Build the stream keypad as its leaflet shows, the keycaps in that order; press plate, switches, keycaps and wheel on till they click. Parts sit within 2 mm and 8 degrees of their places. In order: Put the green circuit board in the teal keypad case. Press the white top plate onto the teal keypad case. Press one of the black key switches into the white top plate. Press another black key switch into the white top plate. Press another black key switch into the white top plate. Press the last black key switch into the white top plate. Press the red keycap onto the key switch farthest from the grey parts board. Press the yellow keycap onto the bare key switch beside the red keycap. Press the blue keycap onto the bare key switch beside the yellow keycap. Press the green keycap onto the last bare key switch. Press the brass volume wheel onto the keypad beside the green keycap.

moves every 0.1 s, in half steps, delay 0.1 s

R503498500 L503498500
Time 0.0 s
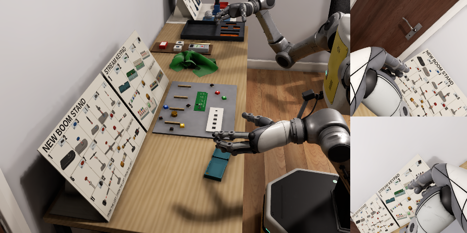C535 R559616598460516410410509542103t509490633i525612635m507613635r489613631e645682637 L535628421432520571570490570104t509510633i525388635m506387635r489387631e635686381

R503494500 L503494500
R503482500e499484499 L503482500e499484501
R503468500e500468497 L503468500e500468503
R503454500e500456500 L503454500e500456500
R503444500e494448506 L503444500e493448493
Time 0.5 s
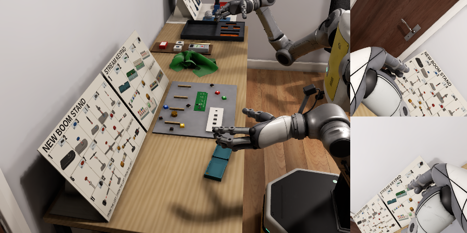C535 R560611598460516410410509542103t509490633i525612635m507613635r489613631e645678637 L535623421432520571570490570104t509510633i525388635m506387635r489387631e635682381

R501444501e494448506 L500444500e490448493
R500454500e499454501 L500454500e496456498
R503458500e500458500 L503456500e499458501
R503454500e499456499 L503454500e499456499
R503454500e499458499 L503454500e500456500
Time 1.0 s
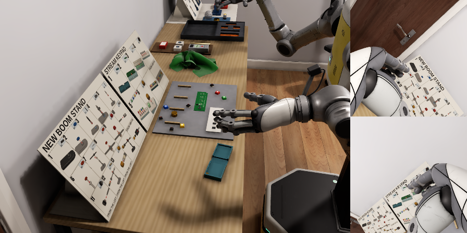C535 R559598598460516410410509542103t509490633i525612635m507613635r489613631e645666638 L535610420432520571570490570104t509510633i525388635m506387635r489387631e634670380

R503456500e499458499 L503456500e499458501
R503458500e501460499 L503458500e499460501
R503466500e504466496 L503464500e506466506
R503480500e506478492 L503478500e508478509
R503492500
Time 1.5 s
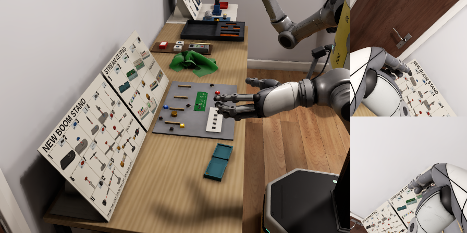C535 R560588598460516410410509542103t509490633i525612635m507613635r489613631e645654637 L535600420432520571571490570104t509510633i525388635m506387635r489387631e635658381

hold
hold
hold
L503498500
B500504502
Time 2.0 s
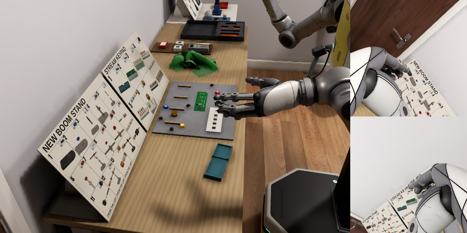C535 R559588598460516410410509542103t509490633i525612635m507613635r489613631e645654637 L535600421432520571570490570104t509510633i525388635m506387635r489387631e635658381

B501515508
B502530516
B503544524
B504554529
B504560532
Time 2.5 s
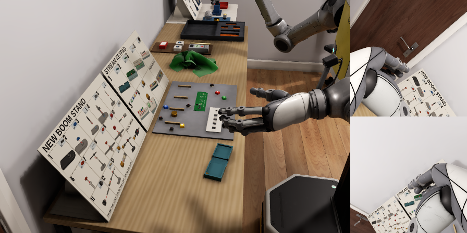C535 R548588575466516407407509536103t509490633i525612635m507613635r489613631e631654619 L535600396428520566566490575104t509510633i525388635m506387635r489387631e638658363

B504560532
B503556530
B503548526
B502536519
B501521511
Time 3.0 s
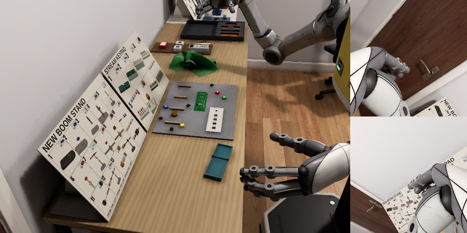C535 R535588538475516405404509527103t509490633i525612635m507613635r489613631e615654592 L539601358422520559559490580104t509510633i525388635m506387635r489387631e643658338

hold
hold
hold
hold
hold
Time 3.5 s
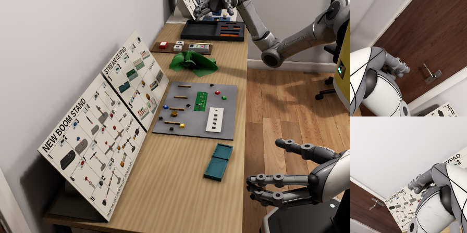C535 R533588534476516404404509526103t509490633i525612635m507613635r489613631e611654586 L539600355421520558558490581104t509510633i525388635m506387635r489387631e645658332

hold
hold
hold
hold
hold
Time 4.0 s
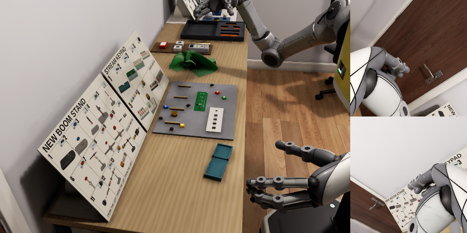C535 R533588534476516404404509526103t509490633i525612635m507613635r489613631e611654586 L539600355421520558558490581104t509510633i525388635m506387635r489387631e645658332

R503500500504502499500
R501504501509506497500
R503508503516512496500
R503510503520516495500
R503514503526520492500
